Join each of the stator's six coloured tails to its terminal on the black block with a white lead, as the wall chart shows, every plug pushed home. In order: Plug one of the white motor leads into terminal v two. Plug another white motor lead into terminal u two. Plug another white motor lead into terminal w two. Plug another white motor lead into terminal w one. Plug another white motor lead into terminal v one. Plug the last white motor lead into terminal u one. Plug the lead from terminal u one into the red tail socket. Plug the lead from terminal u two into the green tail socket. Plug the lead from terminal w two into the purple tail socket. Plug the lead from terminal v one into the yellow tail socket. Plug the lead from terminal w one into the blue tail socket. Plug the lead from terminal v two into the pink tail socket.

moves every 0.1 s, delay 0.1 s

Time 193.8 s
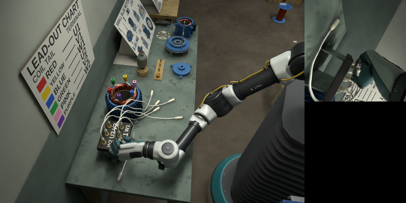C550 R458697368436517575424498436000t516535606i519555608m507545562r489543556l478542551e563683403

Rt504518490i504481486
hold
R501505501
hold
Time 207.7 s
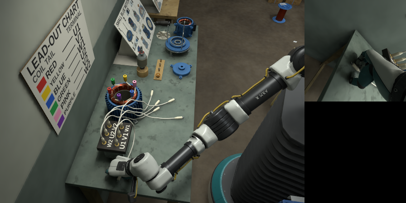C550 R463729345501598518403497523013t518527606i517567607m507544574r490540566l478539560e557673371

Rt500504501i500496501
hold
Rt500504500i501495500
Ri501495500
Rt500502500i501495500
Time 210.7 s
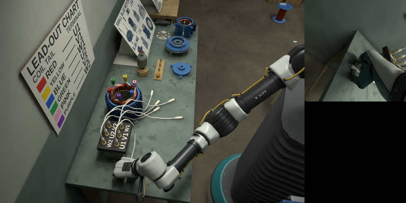C550 R469728342499599513402496520002t517533607i519555608m507545562r490543556l478542551e560678377

R518499497490496501500
R516499498489497501500
R515498499489497501500
R515498499488497502500t500501498
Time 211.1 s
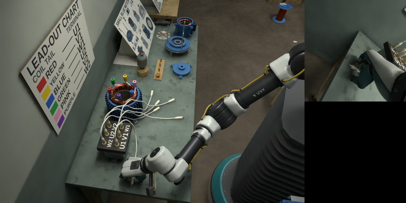C550 R475729340496600499401497516001t517533607i519554608m507545562r490543556l478542551e563683389

R514499499488497502500m500500501
R514500498489497501500
R512500498490498501500
R511500498492498501500
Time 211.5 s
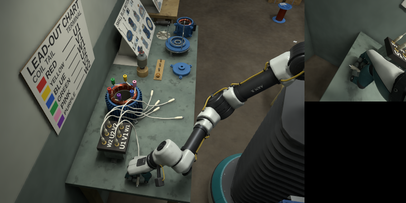C550 R480729339494599484401496512002t517533606i519554608m507545563r490543556l478542551e564684401

R508499499494499501500
R505499500496499500500
hold
Ri501495498
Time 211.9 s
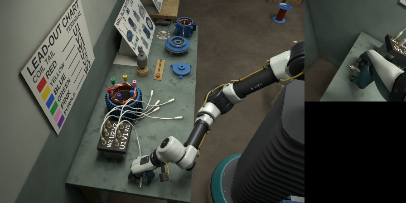C550 R482729338494597476401497511002t517533606i519554608m507545563r490543556l478542551e565684408

hold
Ri501494497
hold
R501497500
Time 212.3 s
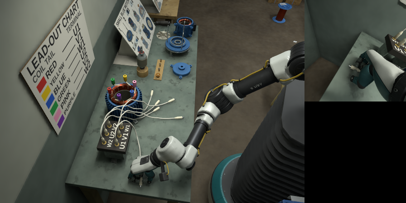C550 R482729338494597476401497511002t517533606i519554608m507545563r490543556l478542551e565684408

R500495500
R500491500t500501500i501495498
R501488500t501500500i501496498m500500501r500500501l500500501
R501487500m500499502r500499502l501499502
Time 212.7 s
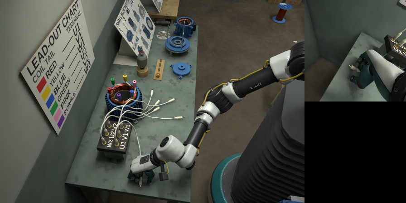C550 R482727338494597476401497511002t517532607i519554608m507545563r490543556l478542551e564683408

R501488500t500500499m500499503r500499503l501499503
R501487500m500499503
R502488500
R502491500
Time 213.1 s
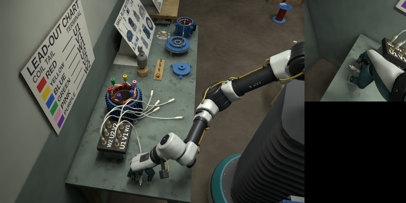C550 R482723339494597476401497511002t517531607i519554608m507544567r490542559l479541554e563682410

Rr500499501l500499501
hold
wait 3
R500498500
hold
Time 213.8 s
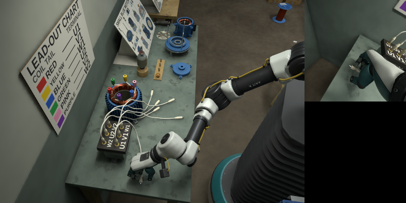C550 R483722338494597476401497511002t517531607i519554608m507544567r490541560l479540555e562681411

hold
hold
R501492500502499501500t500502499i500496498m499500501
R501485500504499501500t501505498i501493497m499500500r500501499l500501499
R501474499507497502500i502493496m500501498r500501498l500501498
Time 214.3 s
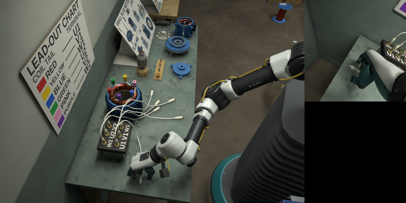C550 R482720339494597478401496510002t517531607i519554608m506544567r490541560l479540555e562681410

R502466498509496502500t501505497i502492495m500500497r500501497
R502459499511495503500m500500497l500501498
R502457499512495503500t500504497m500501498r499501498l500501498
R502458501514495504500
